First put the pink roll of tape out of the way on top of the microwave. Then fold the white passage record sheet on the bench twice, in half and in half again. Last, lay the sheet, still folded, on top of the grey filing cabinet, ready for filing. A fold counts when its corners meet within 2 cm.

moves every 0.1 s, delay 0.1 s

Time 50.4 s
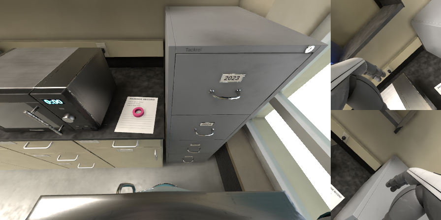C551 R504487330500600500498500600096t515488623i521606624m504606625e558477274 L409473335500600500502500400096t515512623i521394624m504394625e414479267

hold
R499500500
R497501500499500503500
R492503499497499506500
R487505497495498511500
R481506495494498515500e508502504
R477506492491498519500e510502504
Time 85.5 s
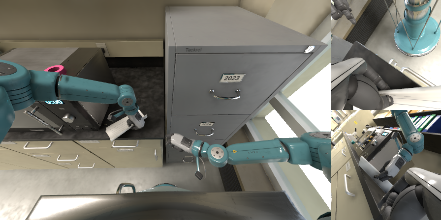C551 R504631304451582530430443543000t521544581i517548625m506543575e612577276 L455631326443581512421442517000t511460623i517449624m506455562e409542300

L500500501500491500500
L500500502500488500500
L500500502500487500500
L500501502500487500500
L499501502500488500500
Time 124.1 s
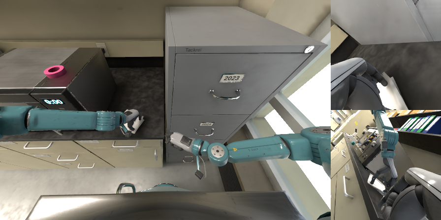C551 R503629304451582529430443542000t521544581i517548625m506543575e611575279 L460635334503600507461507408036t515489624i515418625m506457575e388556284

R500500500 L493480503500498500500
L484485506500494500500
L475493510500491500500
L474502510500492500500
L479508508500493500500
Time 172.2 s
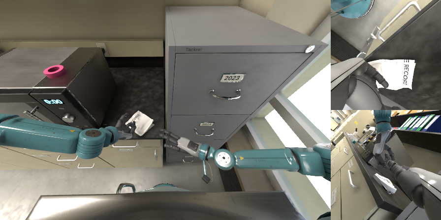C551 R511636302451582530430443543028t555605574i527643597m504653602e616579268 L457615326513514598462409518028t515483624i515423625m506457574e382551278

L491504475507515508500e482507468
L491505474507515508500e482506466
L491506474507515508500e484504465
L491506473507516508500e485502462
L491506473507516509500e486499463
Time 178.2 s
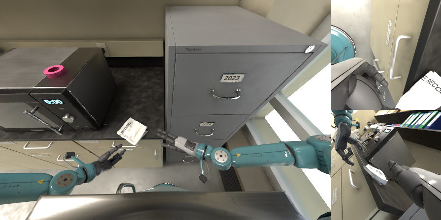C551 R510636302452583529429444543027t555605574i527643597m505650606e616577271 L448636298566503575502400503032t515486624i515421625m506457574e370560249

hold
R500500500
hold
L501500500t501499500
L503501503
L507501508t500497500i500502500
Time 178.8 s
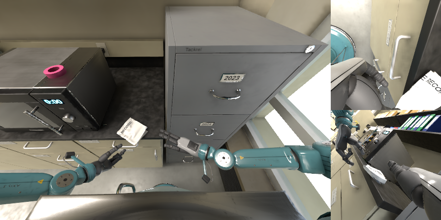C551 R511636302451582530430443543027t555605574i527643597m505650606e616578270 L448636298566503575502400503031t515485624i515421625m506457574e370560250

L512501514t500496500i500504500m500500499
L517501517t500498500i500502500m500499500
L519501519t500498500i500502500m500499500
L518501519t500493499i500507499m500500498
L514501515t500501500i500501500m500501500
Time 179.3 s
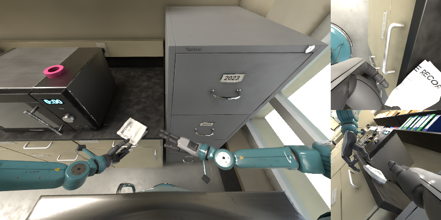C551 R511636302451582530430443543027t555605574i527643597m505650606e616578270 L457637307566503575502400503025t515481624i515425625m506456574e375565259

L510500510t500495499i500506499m500501499
L505500505t500501501i500499501m500500501
Lt500495500i500505500
L500500500t500501501i500498501
Lt500499500i500503500
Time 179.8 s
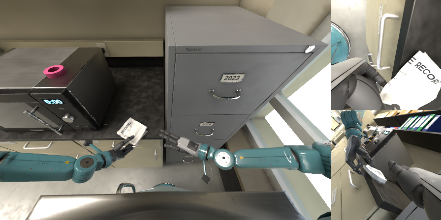C551 R511636302451582530430443543027t555605574i527643597m505650606e616578270 L459637310566503575502400503020t515478624i515429626m506457574e377566262

Lt500494500i500505500
Lt500488500
L500500500i500506500
Lt500496500i500506500
Li500504500
Lt500496499i500506499
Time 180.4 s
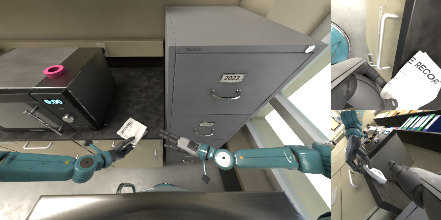C551 R511636302451582530430443543027t555605574i527643597m505650606e616578270 L459637310566503575502400503006t515468624i516437626m506456574e377566262

Lt500499500i500502500
Lt500497499i500505499
Lt500493498i501509497m500500498
Lt500497500i501504500m500500501
Li500502501m500500501
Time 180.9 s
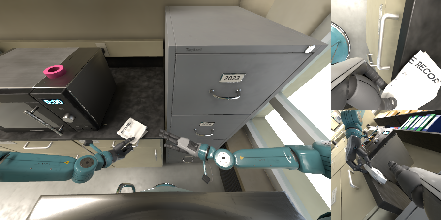C551 R511636302451582530430443543027t555605574i527643597m505650606e616578270 L459637310566503575502400503000t515465623i516443625m506456574e377566262

Lt500500502
Lt500498501i500504501
Lt500496500i501505499
Lt500494500i501506499
Lt500494500i501505499
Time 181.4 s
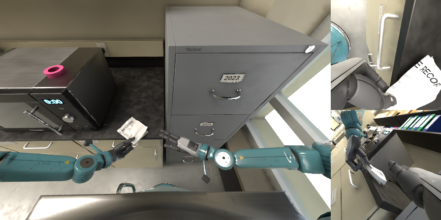C551 R511636302451582530430443543027t555605574i527643597m505650606e616578270 L459637310566503575502400503000t515462625i516447626m506456574e377566262

Lt500493500
Lt500493499i500502499
Lt501490497i502510497m500500499
Lt502484494i503517494m500500497
Lt502478491i504521491
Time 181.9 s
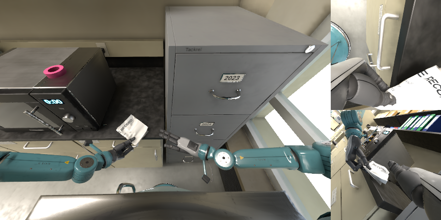C551 R511636302451582530430443543027t555605574i527643597m505650606e616578270 L459637310566503575502400503000t515461626i517447626m506456574e377566262

L500499500m500500497
L500496501t501478491m500500497
L500493502m500500497
L500488504m500500497
L500483506m500500497
